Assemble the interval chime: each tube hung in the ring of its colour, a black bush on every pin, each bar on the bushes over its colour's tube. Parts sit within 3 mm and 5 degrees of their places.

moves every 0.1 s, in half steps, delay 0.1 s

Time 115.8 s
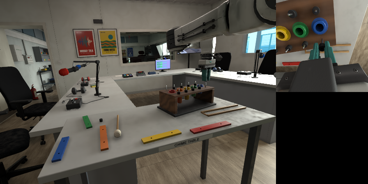C515 R609545465500600500590500544017e547485410

R502518500
R500524500
R500530498
R500532500
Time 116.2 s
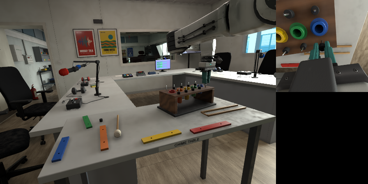C515 R609549465500600500590500544017e548487410

R502528500
R502520500500500500515
R500510498
R500506498
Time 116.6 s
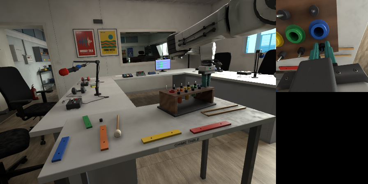C515 R609554465500600500590500544017e548491409

hold
hold
hold
hold
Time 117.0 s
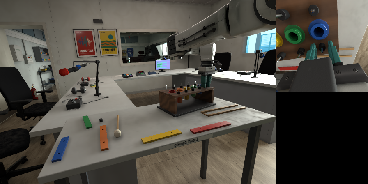C515 R609555465500600500590500544032e548491409

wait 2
R500486500
R500472500e496480501
R500456500e496470503
R500448500e496468503
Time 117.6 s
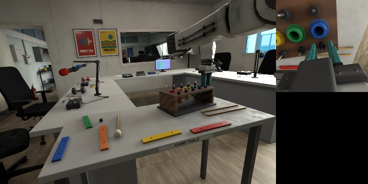C515 R609551465500600500590500544032e548487409

R502450500
R500456500
R500468500
R500478500
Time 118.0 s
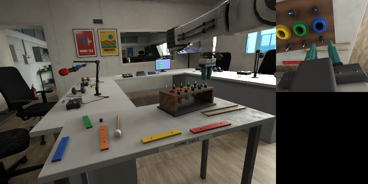C515 R609541465500600500590500544032e547482410

R500488500
hold
hold
hold
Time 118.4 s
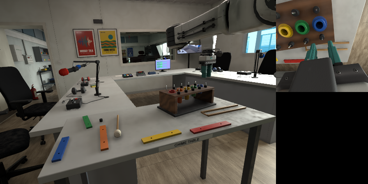C515 R609539465500600500590500544032e547482410

hold
hold
R500502500
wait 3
B502502500
B509509500
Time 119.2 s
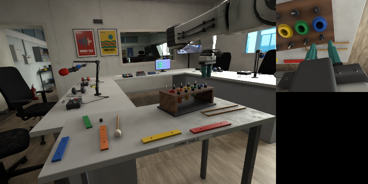C515 R609539465500600500590500544032e547482410

B517517500
B523524500
B527528500
B528529500
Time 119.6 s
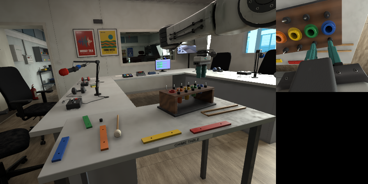C515 R597539466500600500590500544032e533482411

B526527500
B522522500
B515516500
B507508500
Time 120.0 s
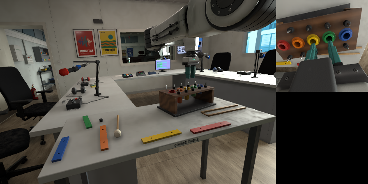C515 R583539467500600500590500544032e521482412

R502498498
hold
hold
hold
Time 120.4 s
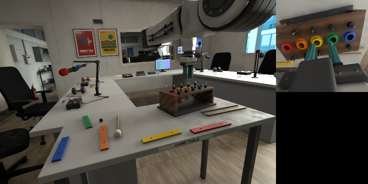C515 R580539467500600500590500544032e518482413

hold
R478502492
R452504484
R424506475
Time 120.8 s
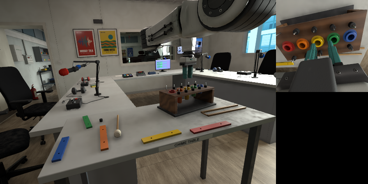C515 R578539467500600500590500544032e517482412

R407510468e416506454
R394512467e413506447
R392510465e416504442
R392510465e424506441
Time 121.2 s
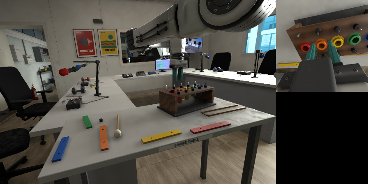C515 R556542460500600500590500544032e496484399

R392510465e430506438
R392512465e433506433
R392512465e436508428
R392510465e442506427
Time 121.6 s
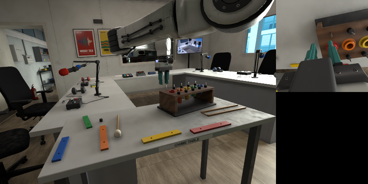C515 R536544453500600500590500544032e484485388

R392510465e448502428
R392510467e454504429
R392510467e461506432
R392512465e465502433
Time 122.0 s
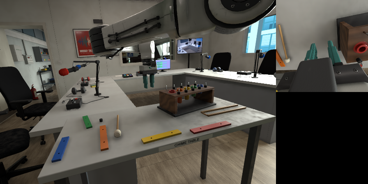C515 R509547444500600500590500544032e471487369

R392514465e470500436
R394514465e474504438
R394516465e479508441
R394520467e484510446
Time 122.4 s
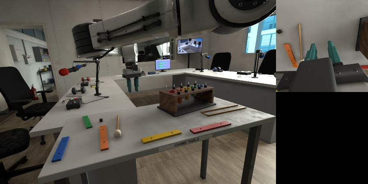C515 R486550437500600500590500544032e465488355

R394524467e487510452
R396530466e490512457
R399538468e494514467
R403546469e497518474
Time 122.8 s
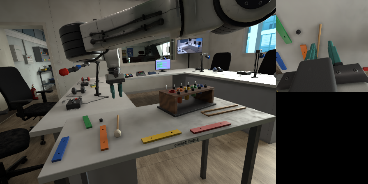C515 R466555430500600500590500544032e463490348

R411556472e501526482
R431564478e504532491
R455564486e508532497
R476550492e507526503
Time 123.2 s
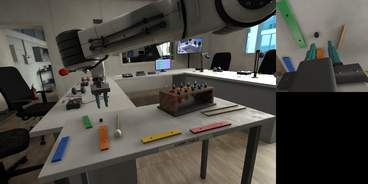C515 R447567424500600500590500544032e463495344

R489534498e505516503
R498516498
R500504500
hold
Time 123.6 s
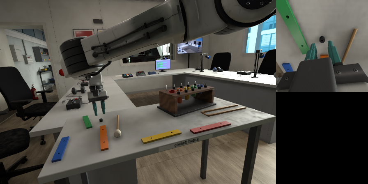C515 R443575423500600500590500544032e464499345

hold
R502508500
R502518502
R500530502
R500536502
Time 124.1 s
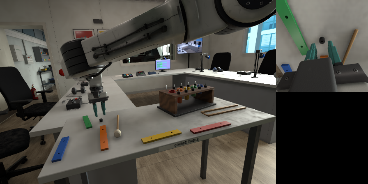C515 R444578423500600500590500544032e465502346

R502532500
R500524500500500500468
R500516500
R500512500
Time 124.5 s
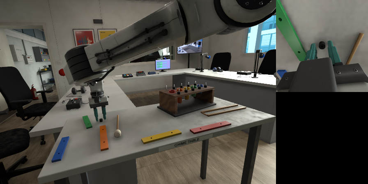C515 R444584423500600500590500544032e466505347

hold
hold
hold
hold
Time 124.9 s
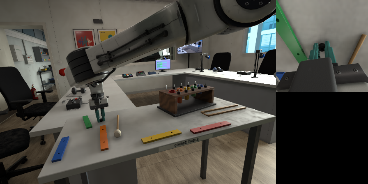C515 R443585423500600500590500544017e467505347

hold
hold
R507478503
R518456507
R539438513e489464496
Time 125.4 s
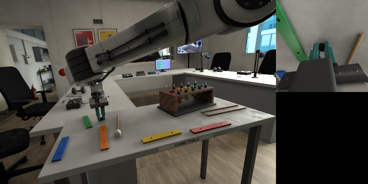C515 R445581424500600500590500544017e466503346

R561430521500500500500
R576430527
R583438532
R590446534e501472530
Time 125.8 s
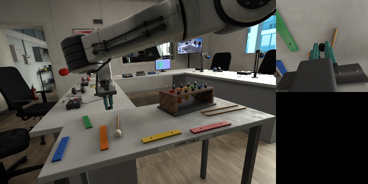C515 R460567430499600500590501544017e464496348

R592450534
R594452534
R596454533
R598458535e515480548
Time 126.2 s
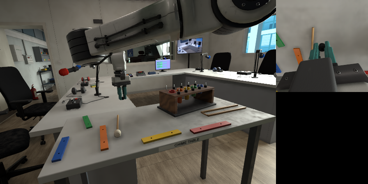C515 R478557436499600500590501544017e465492354

R596460535e518476554
R596460535e523480559
R598462535e528482562
R598462537
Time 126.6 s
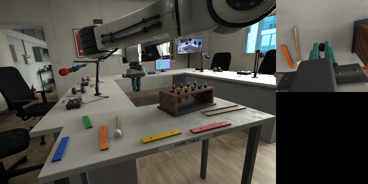C515 R499549444499600500590501544017e469488365

R598466537
R598470537
R600472537e547484567
R600478537e550486564
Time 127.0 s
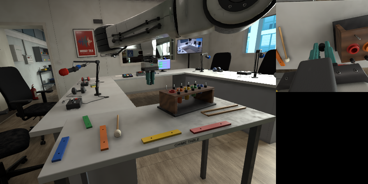C515 R523541453499600499590501544017e480484383

R598486535e557490565
R585504531e550500552
R567518524
R541524515
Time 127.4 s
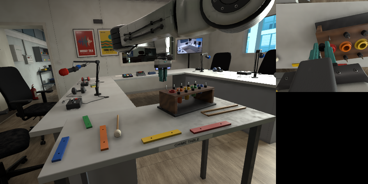C515 R541541460499600500590501544017e491483395

R520524507
R504514501
R502506500
hold
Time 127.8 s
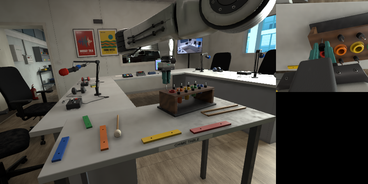C515 R544544461500600500590500544017e492486396

hold
R500504500
R500510500
R500518498
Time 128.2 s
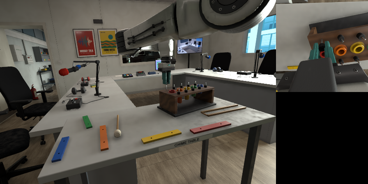C515 R544546461500600500590500544017e493486396

R500524498
R500530500
R500534500
R500528500
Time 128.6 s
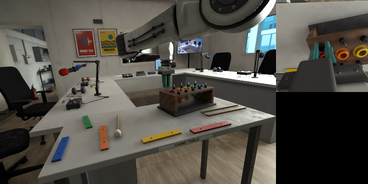C515 R544551461500600500590500544017e493489396

R500518500500500500515
R502510500
Re500498500
hold
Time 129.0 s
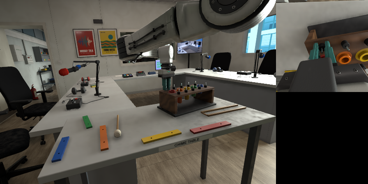C515 R544555461500600500590500544027e493492396

R500500500
hold
hold
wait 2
R498478498
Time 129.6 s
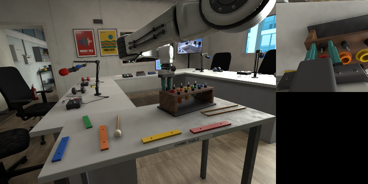C515 R544555461500600500590501544032e493491396

R491456498
R472442491e477466486
R448442483500500500512e462464470
R420456476500498500500e451474456
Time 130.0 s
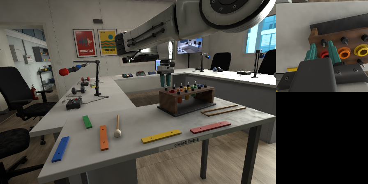C515 R540546459500600500590501544032e488485393

R405476471e445486443
R399492468e446498437
R399500468e449502434
R397510468500498500500e456506437
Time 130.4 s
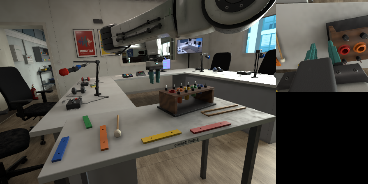C515 R522541454500600500589500545036e480484383

R397514468e460506436
R399518470e467508443
R399520470e472508446
R399522470500498500500e473506444
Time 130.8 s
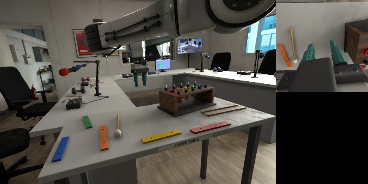C515 R497545446500600500589500546044e469486367

R399524468
R401524469
R401526469
R401526469500498502500e489510461
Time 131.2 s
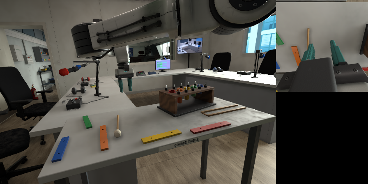C515 R475550439500600500589500546044e465489356

R401528469e491504471
R401530469500498500500
R401532469500498500500
R403534469
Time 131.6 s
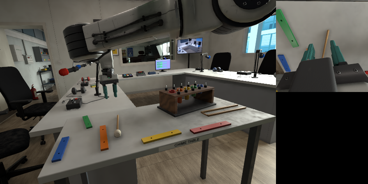C515 R453557432501600500588500547044e464491351

R405538471
R407546472500498502500
R414550475e507516517
R431552480
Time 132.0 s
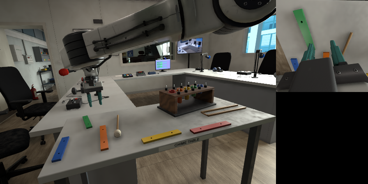C515 R433566426501600500587500548044e465496352

R448550485
R472540491
R487528496
R496514501
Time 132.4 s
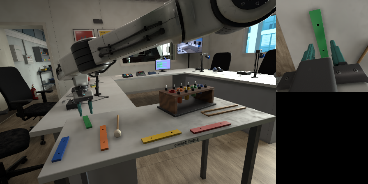C515 R424575423500600500587500549044e467499355

hold
hold
hold
R500512500
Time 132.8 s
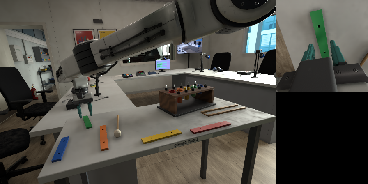C515 R423577423500600500587500548044e468500356

R500526502
R502534502
R500530500500498500460
R500524500500498500460
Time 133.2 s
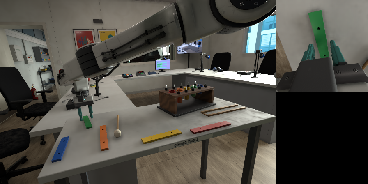C515 R423582423500600500587500549044e469503357

R502518500500500500460
R500508500500500500460
hold
R500500500
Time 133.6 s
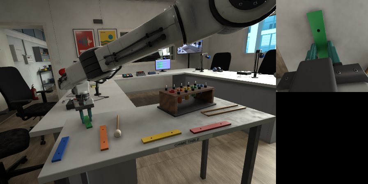C515 R423585423500600500587500549030e470505359

hold
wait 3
R506478501
R517456503
R541436511500502500500e477466466
